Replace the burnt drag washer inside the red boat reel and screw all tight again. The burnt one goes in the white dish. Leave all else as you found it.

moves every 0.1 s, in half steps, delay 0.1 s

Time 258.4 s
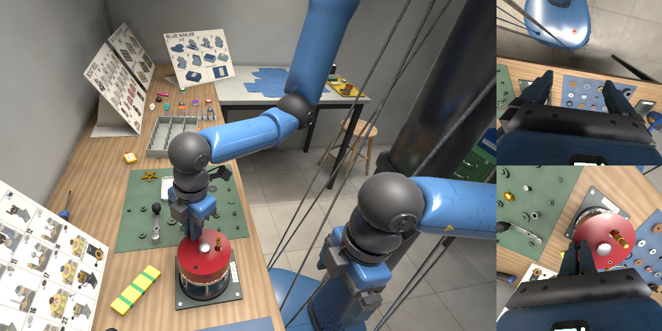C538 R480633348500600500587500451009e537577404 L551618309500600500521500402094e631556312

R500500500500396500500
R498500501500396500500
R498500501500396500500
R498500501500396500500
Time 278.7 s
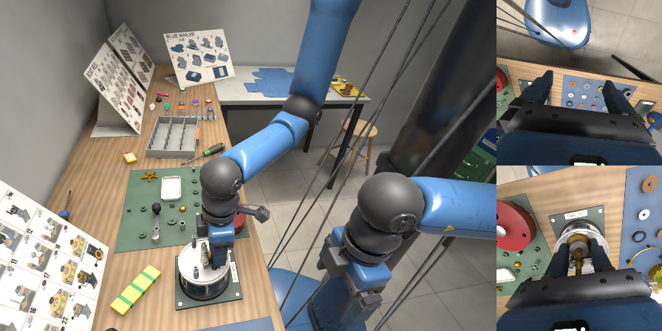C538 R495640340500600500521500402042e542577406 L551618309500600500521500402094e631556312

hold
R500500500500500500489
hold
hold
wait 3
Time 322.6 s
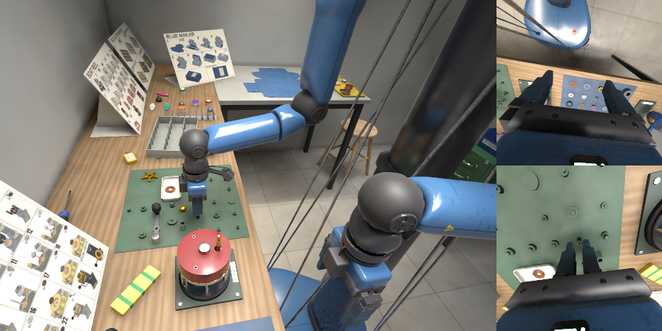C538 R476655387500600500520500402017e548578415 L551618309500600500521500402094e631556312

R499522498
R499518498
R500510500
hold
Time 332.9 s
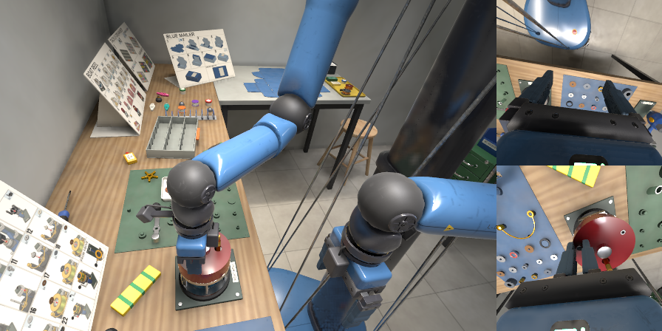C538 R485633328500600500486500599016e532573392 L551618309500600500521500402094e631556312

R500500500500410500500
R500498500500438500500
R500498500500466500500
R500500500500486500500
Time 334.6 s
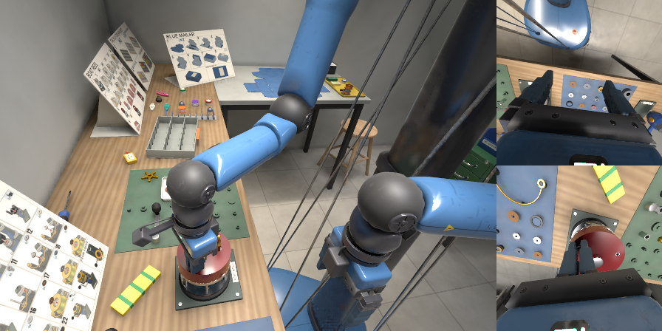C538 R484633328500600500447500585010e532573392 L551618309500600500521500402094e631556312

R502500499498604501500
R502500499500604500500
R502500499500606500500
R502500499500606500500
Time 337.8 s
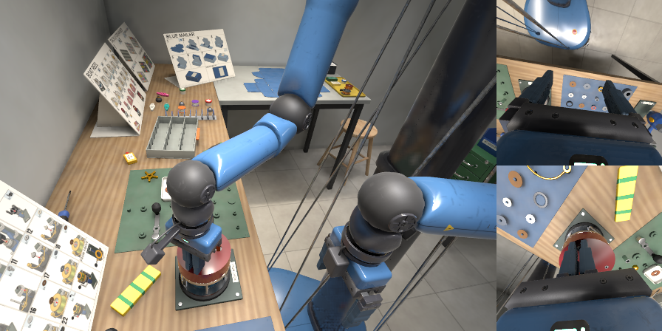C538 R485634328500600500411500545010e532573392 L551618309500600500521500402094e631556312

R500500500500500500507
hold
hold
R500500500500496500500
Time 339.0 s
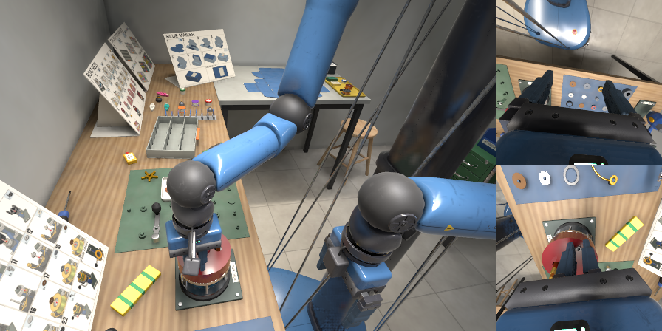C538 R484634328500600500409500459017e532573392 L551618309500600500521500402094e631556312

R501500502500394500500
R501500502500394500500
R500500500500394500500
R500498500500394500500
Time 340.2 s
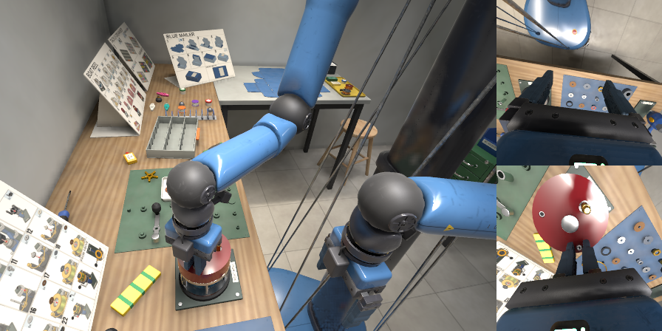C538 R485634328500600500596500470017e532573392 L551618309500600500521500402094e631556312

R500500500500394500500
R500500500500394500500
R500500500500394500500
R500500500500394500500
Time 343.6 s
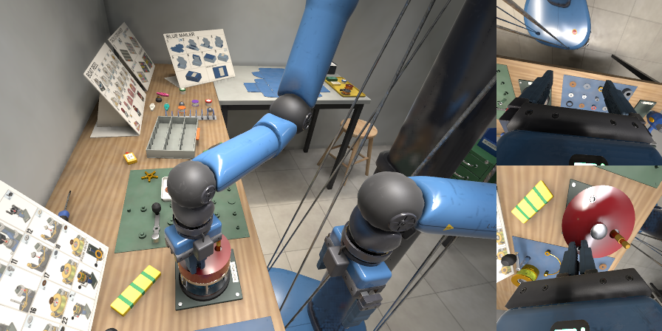C538 R485634328500600501585500552010e532573392 L551618309500600500521500402094e631556312

R500500497500604500500
R500500497498604501500
R500500497498606501500
R500500497498606501500
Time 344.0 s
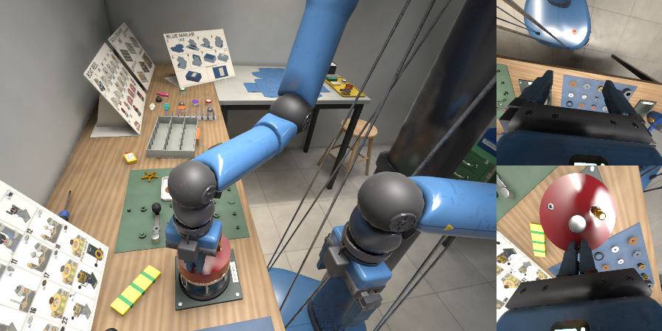C538 R485634328500600501594500465010e532573392 L551618309500600500521500402094e631556312

R499500498500606500500
R498500497500606500500
R498500497498606501500
R498500497498606501500
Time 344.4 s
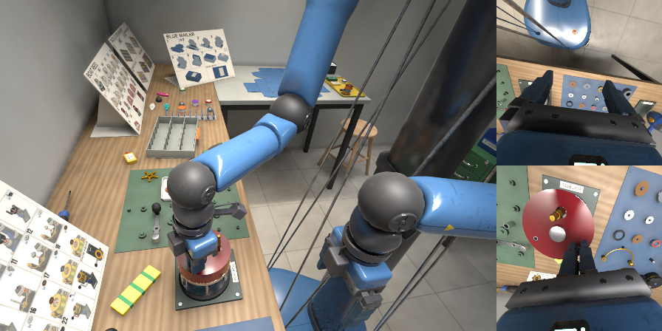C538 R485634328500600501539501408010e532573392 L551618309500600500521500402094e631556312

R499500498498606501500
R499500498498606501500
R499500498498606501500
R499500498498606501500
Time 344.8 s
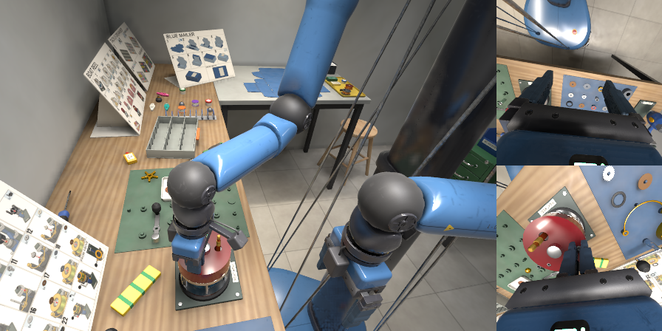C538 R485634328500600500470500405010e532573392 L551618309500600500521500402094e631556312

R499500498498606501500
R499500498500606500500
R499500498500606500500
R499500498498606501500
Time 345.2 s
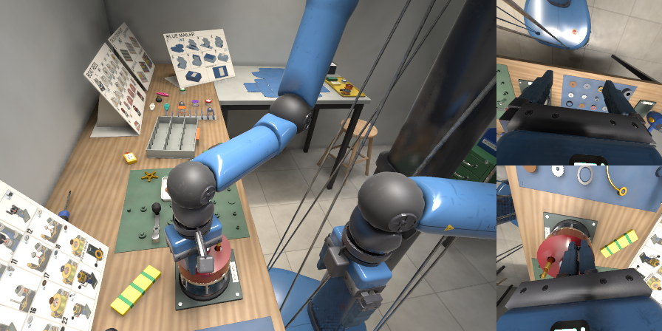C538 R485634328500600500410501456010e532573392 L551618309500600500521500402094e631556312

R499500498498604501500
R499500498500600500500
R500500500500576500500
R500500500500548500500
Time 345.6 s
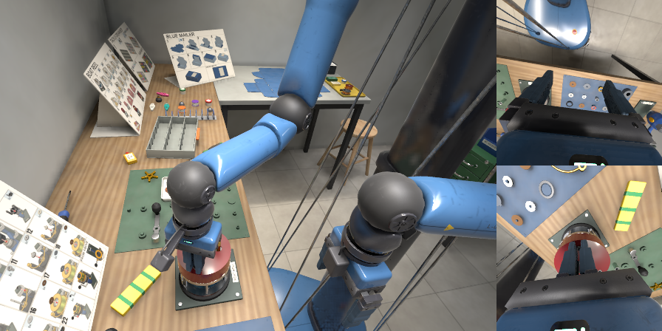C538 R485634328500600500405500530010e532573392 L551618309500600500521500402094e631556312

R500500500500524500500
hold
hold
R500500500500500500515
R500500500500500500506
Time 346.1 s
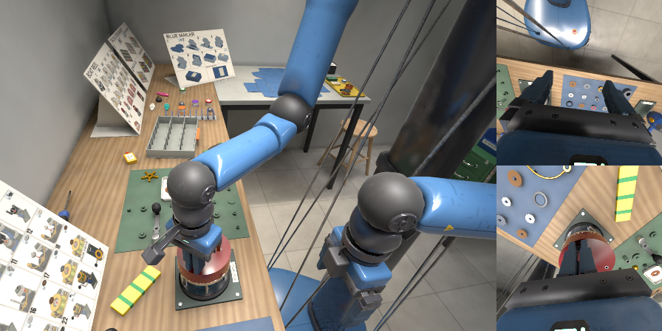C538 R485634328500600500410500544010e532573392 L551618309500600500521500402094e631556312

hold
hold
hold
R500498500
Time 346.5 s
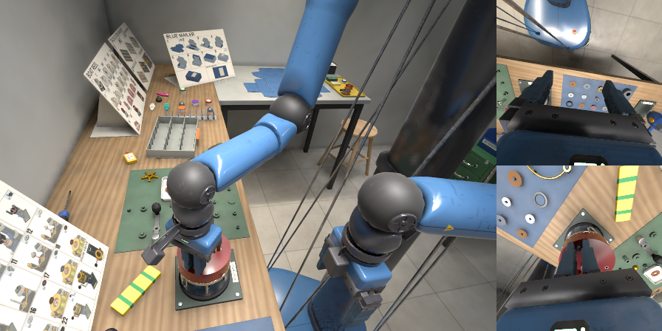C538 R485634328500600500410500544016e532573392 L551618309500600500521500402094e631556312

R500498500500498500500
R500500500500484500500
R500500500500466500500
R500500500500436500500
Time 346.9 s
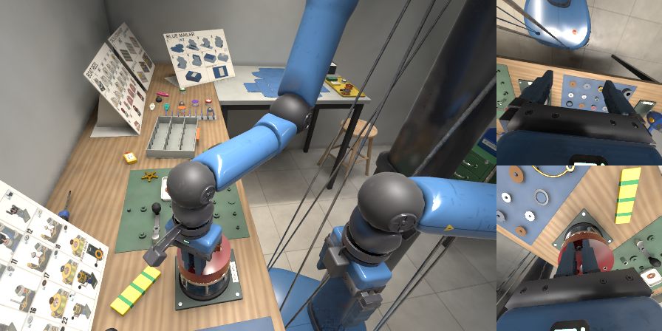C538 R485634328500600500405500532016e532573392 L551618309500600500521500402094e631556312

R500500500500408500500
R500500500500396500500
R500498500500394500500
R500498500500394500500
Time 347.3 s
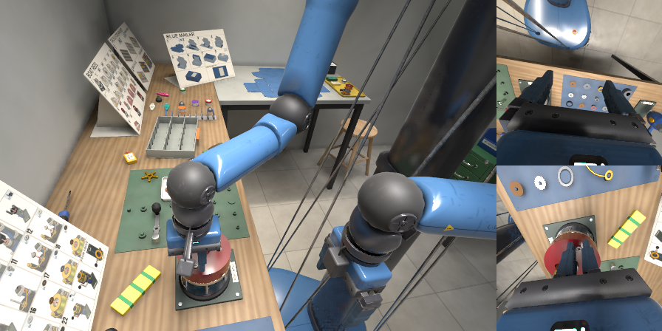C538 R484634328500600500405500469016e532573392 L551618309500600500521500402094e631556312

R500500500500394500500
R500500500500394500500
R500500500500394500500
R500500500500394500500
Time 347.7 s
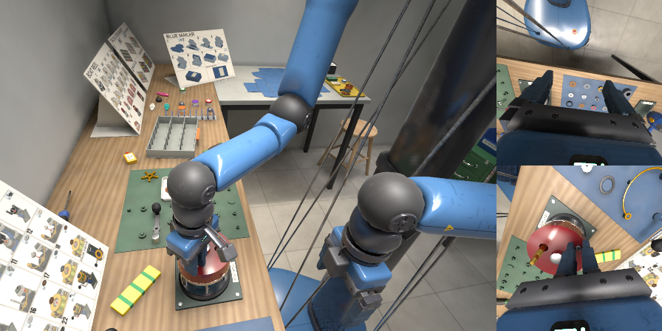C538 R484634328500600500466500406016e532573392 L551618309500600500521500402094e631556312

R501500502500394500500
R501500502500394500500
R500500500500394500500
R500498500500394500500
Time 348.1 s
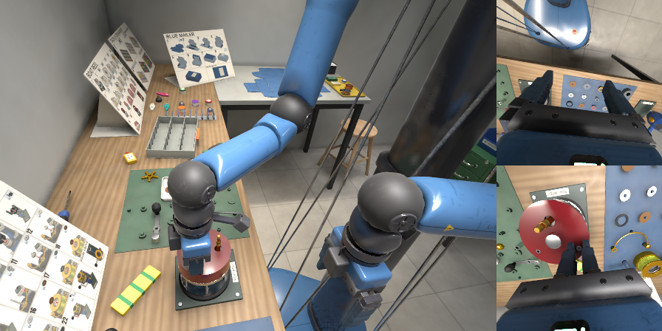C538 R485634328500600500545500411016e532574393 L551618309500600500521500402094e631556312

R500498500501396502500
R500500500501394502500
R500500500502394499500
R500500500502394499500
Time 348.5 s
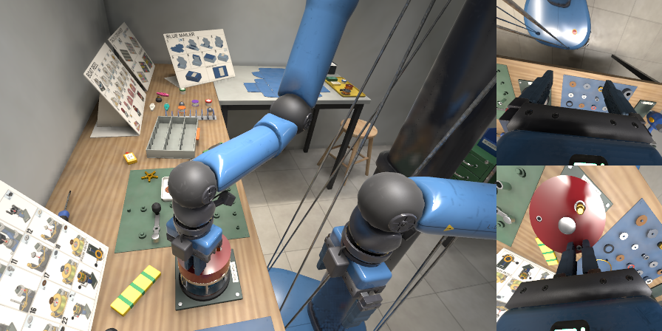C538 R485634328500600500595500470016e532573392 L551618309500600500521500402094e631556312

R500500500500394500500
R500500500500394500500
R500498500500394500500
R500498500500394500500
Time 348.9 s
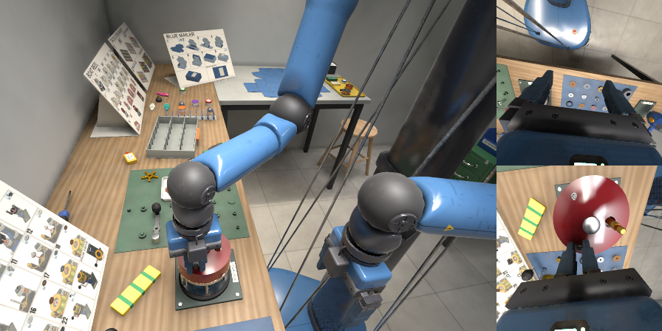C538 R485634328500600500592500540016e532573392 L551618309500600500521500402094e631556312

R500500500500396500500
R500500500500394500500
R500500500500394500500
R500500500500394500500
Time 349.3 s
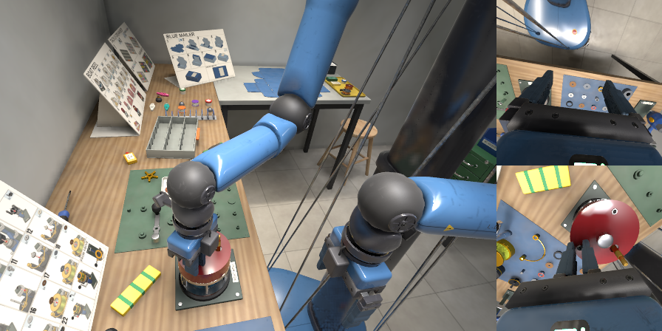C538 R485634328500600500535500594016e532573392 L551618309500600500521500402094e631556312

R500500500500394500500
R500500500500394500500
R500500500500400500500
R500498500500424500500
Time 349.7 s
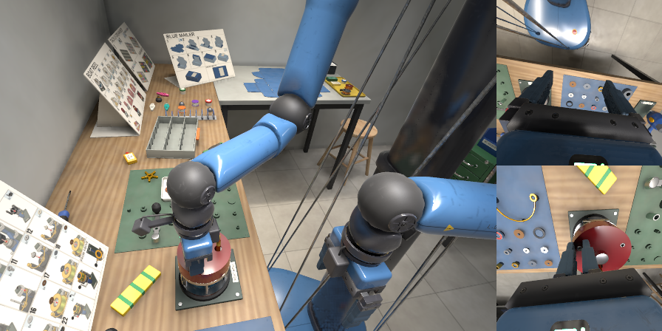C538 R485634328500600500457500590016e532573392 L551618309500600500521500402094e631556312

R500498500500452500500
R500500500500478500500
R500500500500494500500
hold
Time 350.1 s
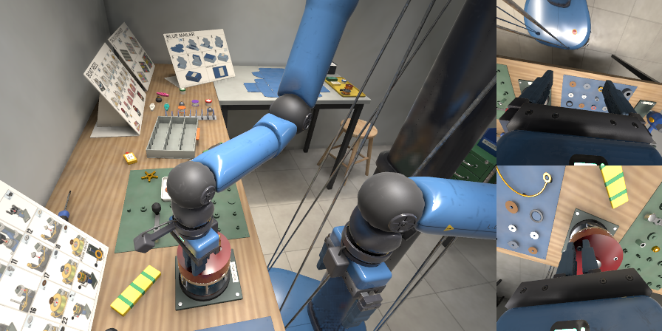C538 R485634328500600500431500572016e532573392 L551618309500600500521500402094e631556312

R500500500500500500484
hold
hold
hold
R500498500500502500500
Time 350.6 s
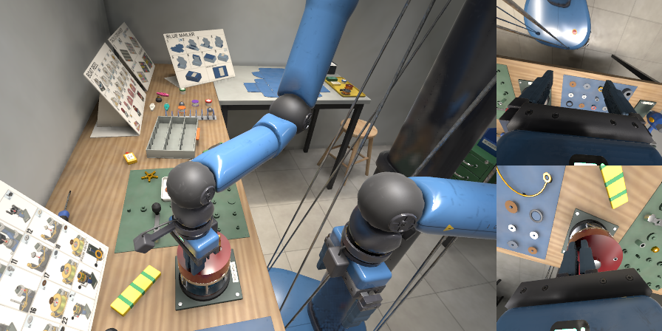C538 R484634328500600500431500572010e532573392 L551618309500600500521500402094e631556312

R500498500500516500500
R500498500500534500500
R502500499500564500500
R502500499500592500500
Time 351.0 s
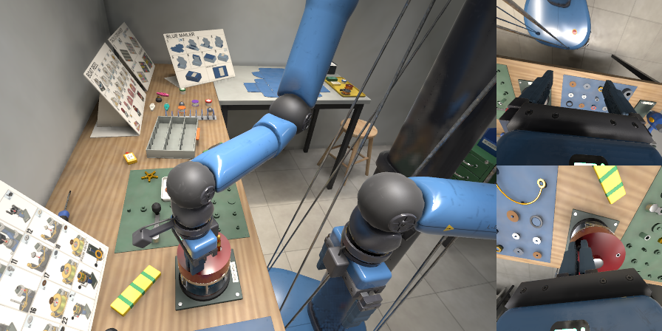C538 R484634328500600500453500588010e532573392 L551618309500600500521500402094e631556312

R502500499500604500500
R502500499500606500500
R502500499498606501500
R502500499498606501500
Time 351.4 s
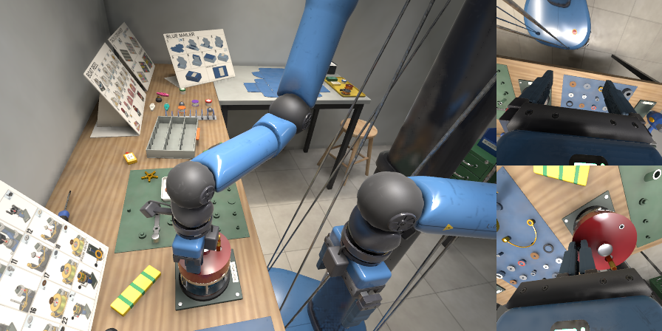C538 R484634328500600500521500598010e532573392 L551618309500600500521500402094e631556312

R502500499500606500500
R502500496500606500500
R502500496498606501500
R502500496498606501500
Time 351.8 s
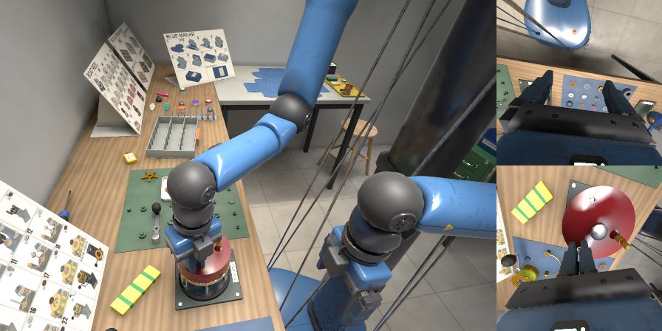C538 R484634328500600501585500552010e532573392 L551618309500600500521500402094e631556312

R500500497498606501500
R499500496498606501500
R499500496498606501500
R499500496497606500500
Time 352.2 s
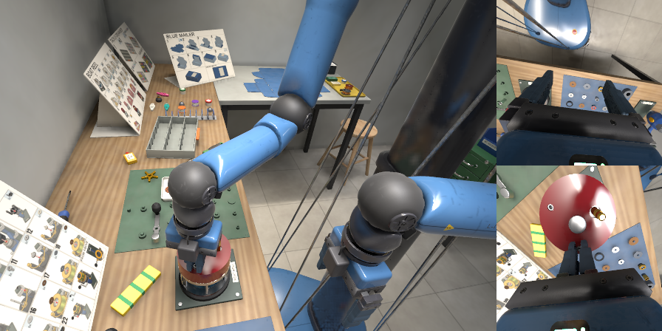C538 R485634328500600501597501474010e532573392 L551618309500600500521500402094e631556312

R499500496497606500500
R499500496498606501500
R498500497498606501500
R498500497498606501500
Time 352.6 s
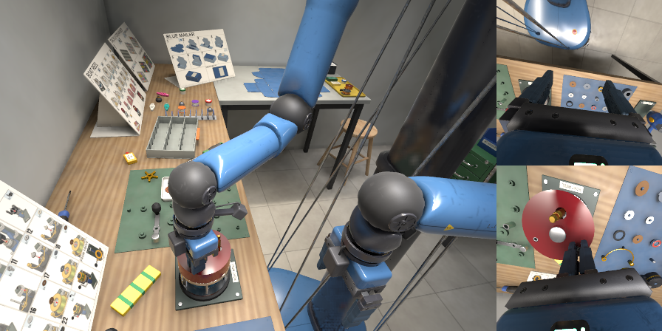C538 R485634328500600501539500408010e532573392 L551618309500600500521500402094e631556312

R498500497498606501500
R498500497498606501500
R496500498498606501500
R496500498498606501500
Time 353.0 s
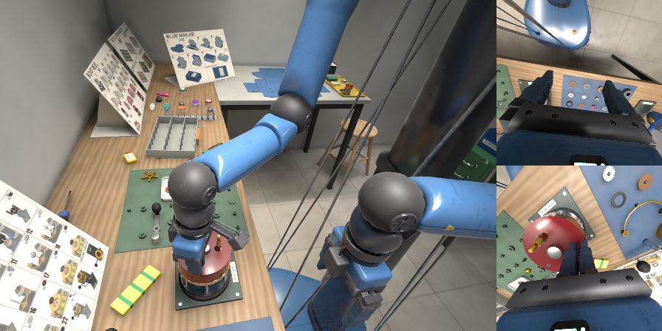C538 R485634328500600501470501405010e532573392 L551618309500600500521500402094e631556312

R497500500498606501500
R497500500498606501500
R497500500500606500500
R497500500500606500500
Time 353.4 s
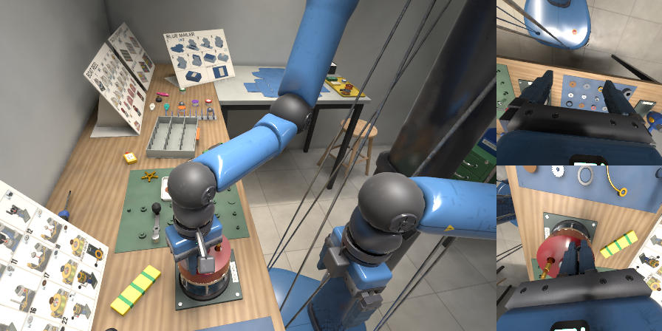C538 R485634328500600500410500456010e532573392 L551618309500600500521500402094e631556312

R498500501501606502500
R498500501501602502500
R498500501500578500500
R500500500500548500500
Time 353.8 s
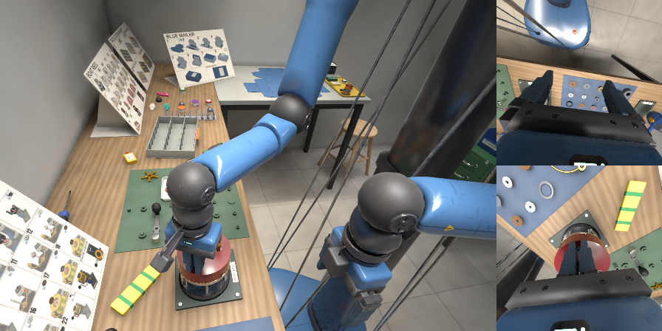C538 R485634328500600500405500530010e532573392 L551618309500600500521500402094e631556312

R500500500501522502500
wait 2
R500498500500500500514
R500498500500500500507
hold
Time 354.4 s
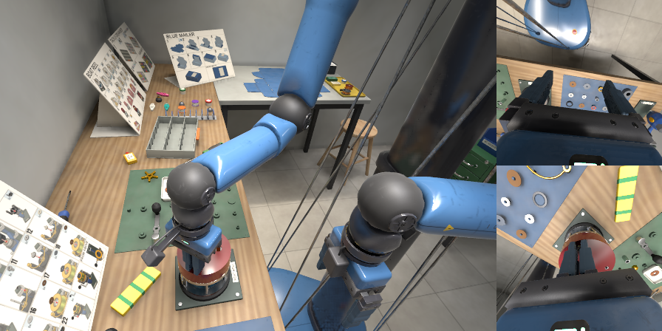C538 R484634328500600501410500544010e532573392 L551618309500600500521500402094e631556312

hold
hold
hold
R500500500500498500500
R500500500500484500500
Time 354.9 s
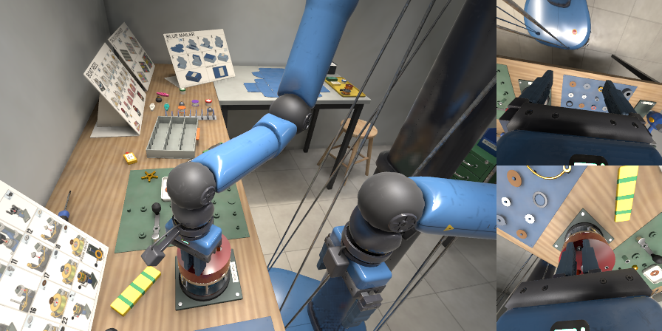C538 R484634328500600501410500544017e532573392 L551618309500600500521500402094e631556312

R501500502500466500500
R501500502500436500500
R500500500500408500500
R500500500500396500500
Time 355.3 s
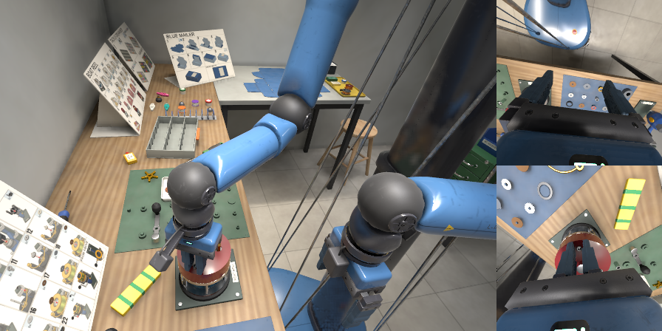C538 R485634328500600501402500518017e532573392 L551618309500600500521500402094e631556312

R500500500500394500500
R500500500500394500500
R500500500500396500500
R500500500502394499500
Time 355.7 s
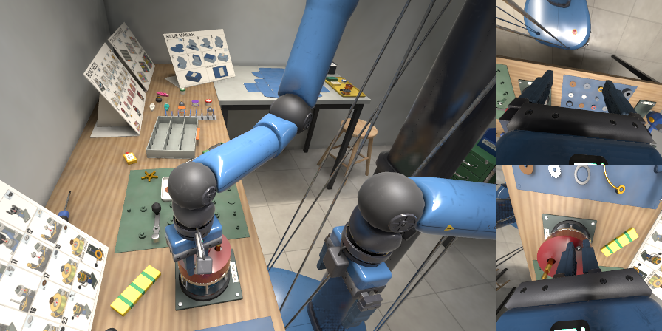C538 R485634328499600500425500434017e532573392 L551618309500600500521500402094e631556312

R500498500502394499500
R500498500500394500500
R500500500500394500500
R500500500500394500500
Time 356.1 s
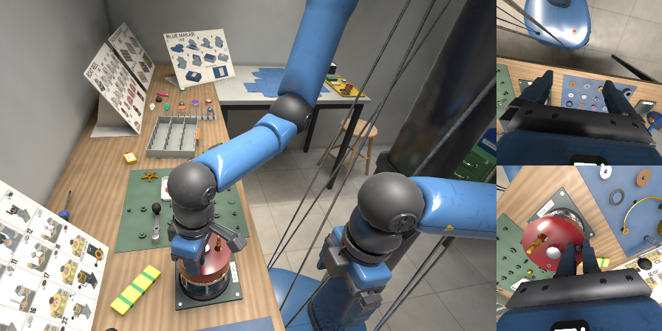C538 R485634328500600500486500401017e532573392 L551618309500600500521500402094e631556312

R500500500502394499500
R501500502502394499500
R500498500500394500500
R500500500500396500500
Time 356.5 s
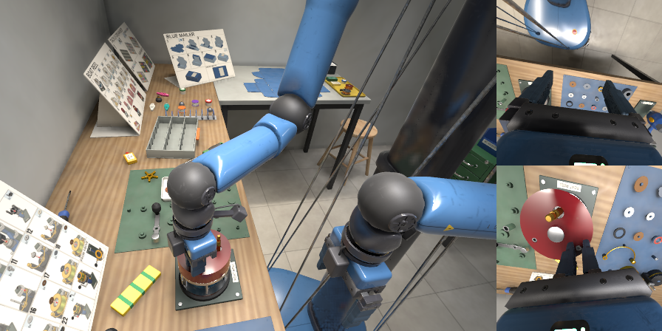C538 R485634328500600500562500422017e532573392 L551618309500600500521500402094e631556312

R500500500500396500500
R500500500500394500500
R500500500500394500500
R500500500500394500500
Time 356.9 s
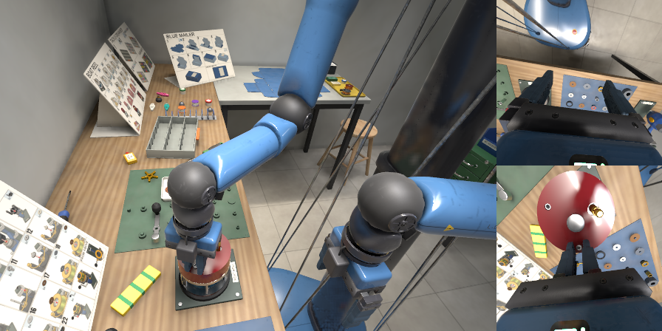C538 R485634328500600500600500500017e532573392 L551618309500600500521500402094e631556312

R500498500500394500500
R500498500500394500500
R500500500500394500500
R500500500501394502500
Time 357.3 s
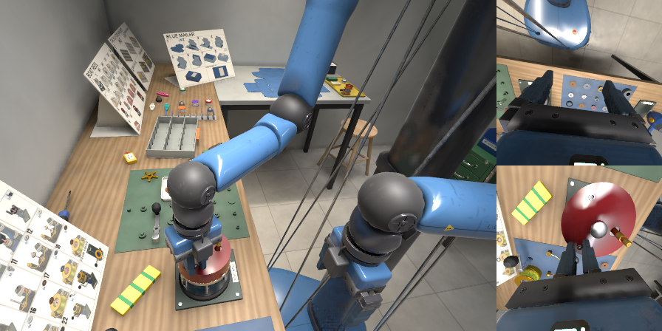C538 R485634328500600500576500565017e532573392 L551618309500600500521500402094e631556312

R500500500501394502500
R501500502500394500500
R500500500500394500500
R500500500500394500500
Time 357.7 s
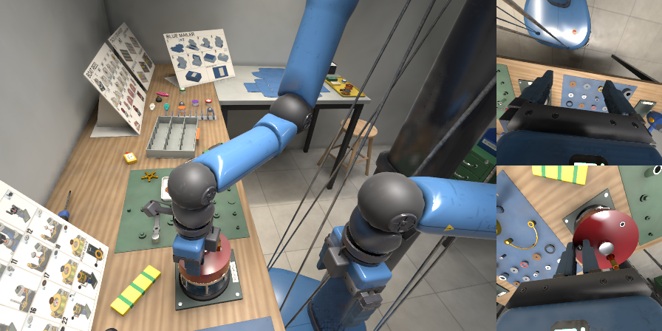C538 R485634328500600500505500600017e532573392 L551618309500600500521500402094e631556312

R500498500500400500500
R500498500500424500500
R500500500500452500500
R500500500500478500500
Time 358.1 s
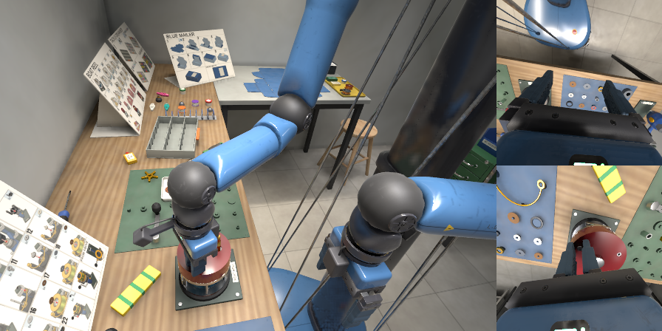C538 R485634328500600500439500579017e532573392 L551618309500600500521500402094e631556312

R500500500500494500500
hold
R500500500500500500484
hold
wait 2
